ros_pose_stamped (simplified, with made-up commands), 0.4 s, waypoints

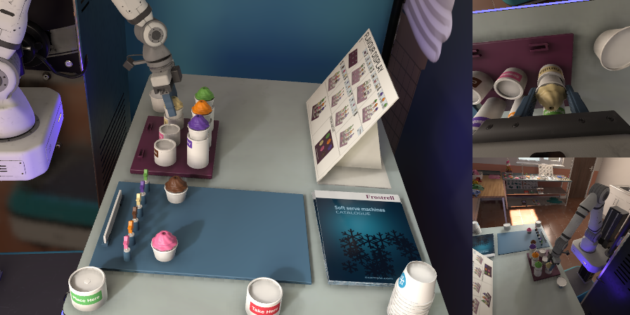R 496 65 82, 25 -3 -97, 14 99 0, 53. Camera 495 -1275 853, 11 81 -57, 99 -10 6
pose: {position: {x: 0.4959, y: 0.0651, z: 0.0816}, orientation: {x: 0.070, y: 0.989, z: -0.007, w: 0.128}}
gripper: {position: 0.0525}

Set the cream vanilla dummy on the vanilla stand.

pose: {position: {x: 0.4958, y: 0.0659, z: 0.0803}, orientation: {x: 0.070, y: 0.989, z: -0.007, w: 0.129}}
gripper: {position: 0.0645}
